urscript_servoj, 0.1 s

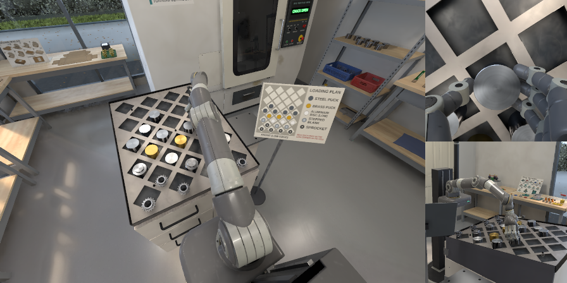R joints 7 68 -25 37 13 73 34, 886 -187 114, 32 4 -95, 17 -99 2, 69, tips 0 -45 176, 30 36 178, 0 46 178, -30 36 178. Torso joints 827. Base. Head -27 48. Camera 13 120 797, 60 -31 -74, -45 -89 0
servoj([0.1280, 1.1942, -0.4335, 0.6382, 0.2321, 1.2721, 0.5972])
rq_move(140)
set_thumb([0.000, -0.045, 0.176])
set_index([0.030, 0.036, 0.178])
set_middle([0.000, 0.046, 0.178])
set_ring([-0.030, 0.036, 0.178])
set_torso([0.827])
set_base([0.000, 0.000, 0.0000])
set_head([-0.4721, 0.8335])

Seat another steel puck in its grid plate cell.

servoj([0.1188, 1.1768, -0.4237, 0.7002, 0.2512, 1.2147, 0.5969])
rq_move(165)
set_thumb([0.000, -0.015, 0.168])
set_index([0.030, 0.022, 0.174])
set_middle([0.000, 0.025, 0.174])
set_ring([-0.030, 0.024, 0.175])
